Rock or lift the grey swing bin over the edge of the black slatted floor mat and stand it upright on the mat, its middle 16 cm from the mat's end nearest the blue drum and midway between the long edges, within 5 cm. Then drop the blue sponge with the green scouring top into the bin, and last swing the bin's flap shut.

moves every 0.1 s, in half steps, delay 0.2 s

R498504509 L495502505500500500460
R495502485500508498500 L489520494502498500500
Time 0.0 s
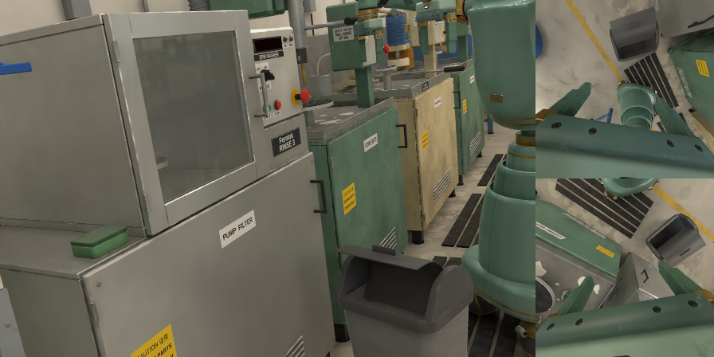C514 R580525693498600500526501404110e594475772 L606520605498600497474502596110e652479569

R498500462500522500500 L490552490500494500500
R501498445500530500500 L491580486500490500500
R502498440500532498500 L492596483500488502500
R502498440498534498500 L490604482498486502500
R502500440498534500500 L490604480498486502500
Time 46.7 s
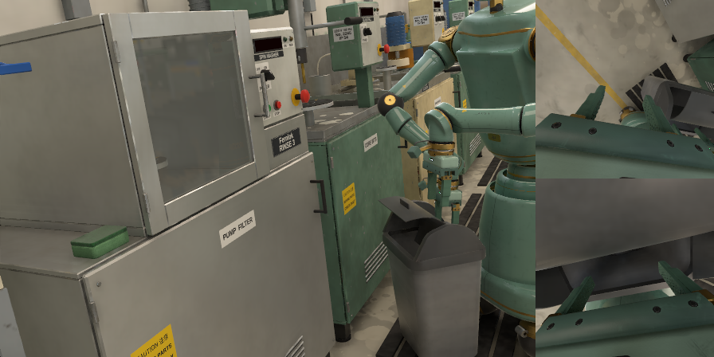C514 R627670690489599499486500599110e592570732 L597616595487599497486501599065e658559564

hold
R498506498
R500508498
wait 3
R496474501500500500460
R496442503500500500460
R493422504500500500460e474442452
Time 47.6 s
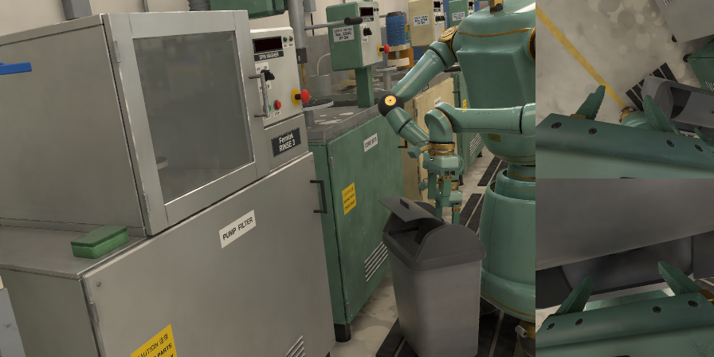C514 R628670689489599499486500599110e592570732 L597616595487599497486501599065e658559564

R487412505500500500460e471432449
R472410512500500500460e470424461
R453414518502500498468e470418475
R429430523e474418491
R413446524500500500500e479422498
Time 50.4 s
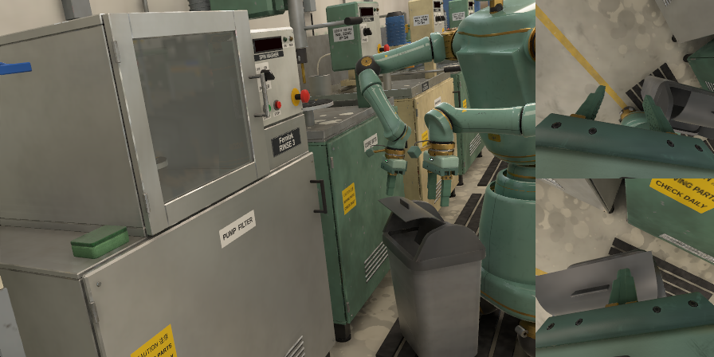C514 R584641702480598498486499599000e578538756 L597616595487599497486501599065e658559563

R480562494
R484562493
R491562496
R498558498
R504552499
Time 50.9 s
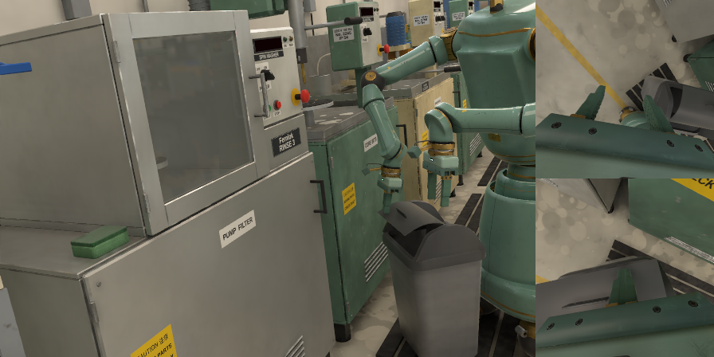C514 R579656700480598498487500599000e581551753 L597616595487599497486501599065e658559564

R506544499
R508538500e500508459
R508534500
R508532498
R508530498
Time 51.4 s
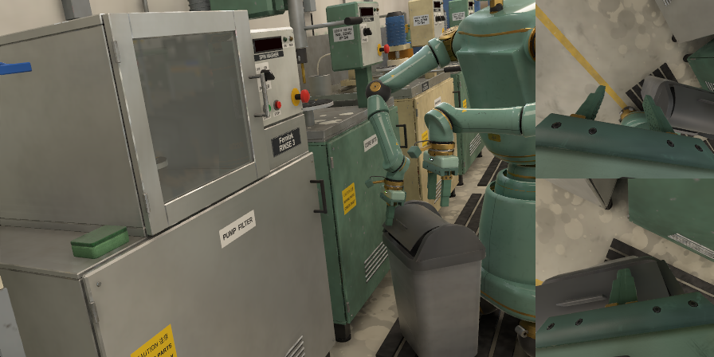C514 R581667701480598498487500599000e585559750 L597616595487599497486501599065e658559564

R506528501
R504520501
hold
hold
hold
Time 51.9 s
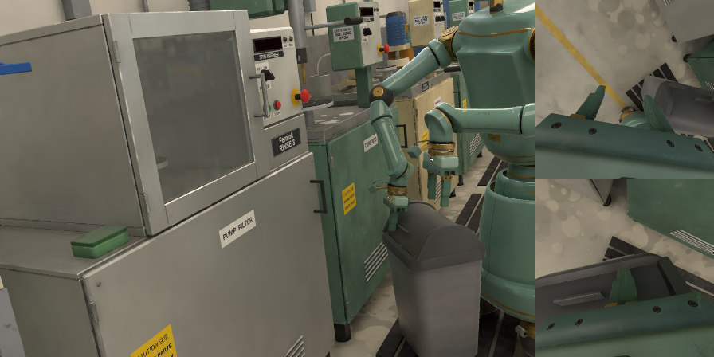C514 R583672701480598497487500599000e587564748 L597616595487599497486501599065e658559563

hold
hold
R496508499
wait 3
R485480495
R472452493
R474428491e461422481
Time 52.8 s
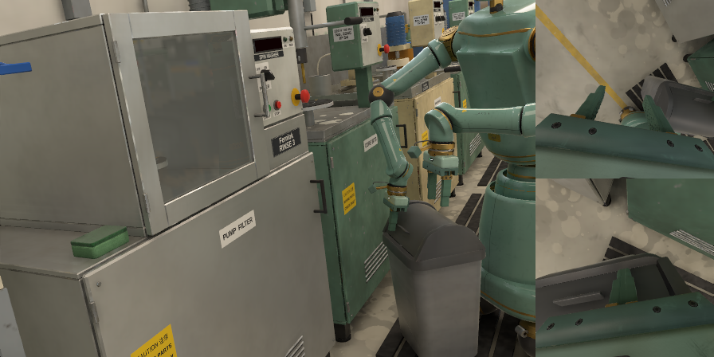C514 R583671701480598497486500599000e587564749 L597616595487599497486501599065e658559564

R483412487502500498540
R491402486502500498540
R498404480500500498540
R501406473500500498540e475412458
R502410471502500498540e479414447
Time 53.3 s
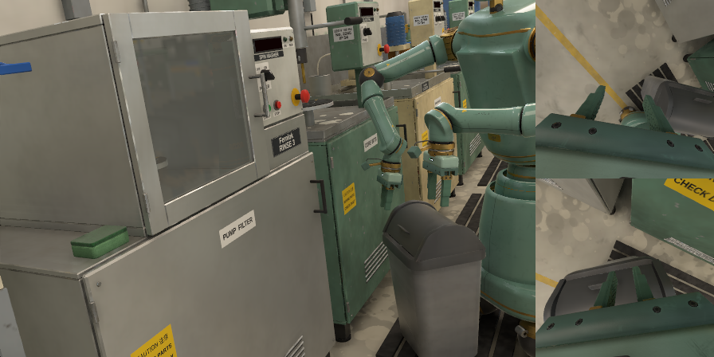C514 R579647698480598497486500599039e580547753 L597616595487599497486501599065e658559563

R501430475e485430446
R500452482e489446445
R498476488
R497494495
hold
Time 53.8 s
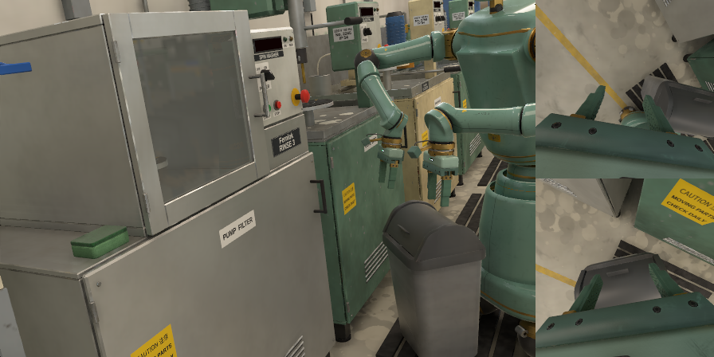C514 R580627692480598498486500599080e577532753 L597616596487599497486501599065e658559563

hold
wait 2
R495504495
R493504495
hold
hold
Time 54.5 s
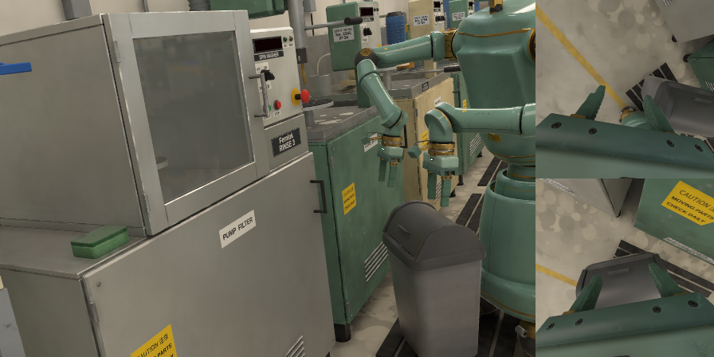C514 R580626692480598498486499599080e577531753 L597616595487599497486501599065e658559563

hold
hold
hold
hold
hold
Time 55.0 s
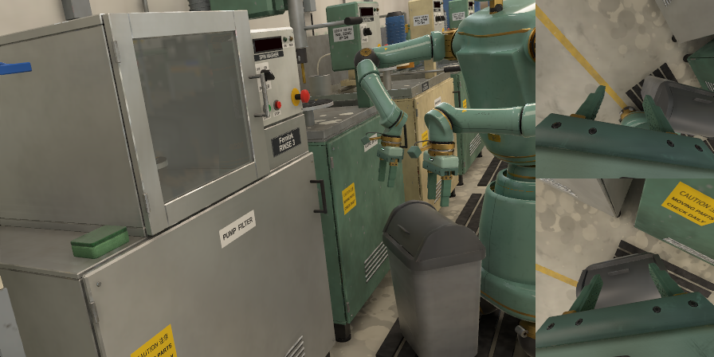C514 R580626692480598498486499599080e577531753 L597616595487599497486501599065e658559563

hold
hold
hold
hold
hold
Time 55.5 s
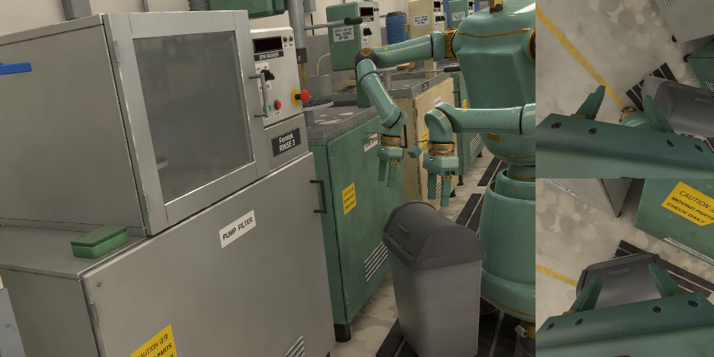C514 R580626692480598498486499599080e577531753 L597616595487599497486501599065e658559563

done
